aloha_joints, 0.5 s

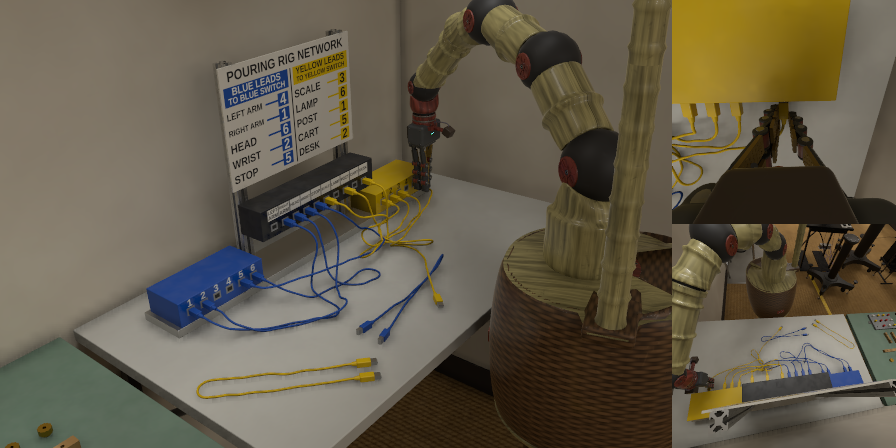R joints 48 50 18 61 0 51 -33, 534 -552 62, 0 0 -100, -25 -97 0, 14. Torso joints 252. Base. Camera -66 1212 864, 40 -80 -44, -90 -42 -6
[0.832, 0.881, 0.307, 1.063, 0.003, 0.888, -0.580, 0.10, 0.252, 0.000, 0.000, 0.000]

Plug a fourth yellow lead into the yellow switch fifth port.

[0.829, 0.895, 0.300, 1.046, 0.001, 0.895, -0.575, 0.06, 0.252, 0.000, 0.000, 0.000]
